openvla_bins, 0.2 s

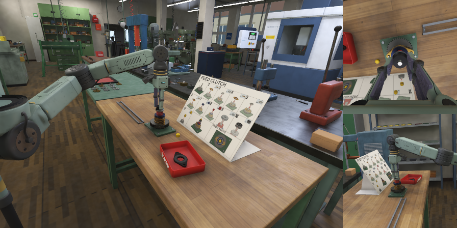R -58 -48 883, -4 92 39, -38 -38 84, 34. Base. Camera 1304, 4 -92 -39

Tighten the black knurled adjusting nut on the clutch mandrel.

128 128 128 130 87 110 105 128 128 128
